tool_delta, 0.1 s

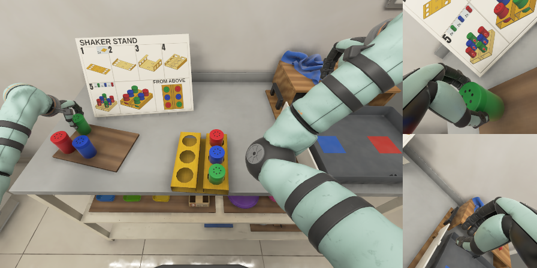R 291 235 373, 1 99 14, 5 -14 99, 12, tips 13 27 104, 17 52 106, 3 52 105. L -452 479 477, 0 100 0, 12 0 -99, 41, tips 13 -12 105, 18 -65 105, 3 -65 105. Base. Head 0 42. Camera 1368, 0 76 65, 100 0 0

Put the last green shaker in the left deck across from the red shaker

R500500500500500500501t500499500i500500499m500501500 L500501496500500500483t504458484i499528491m500515495 B500500500
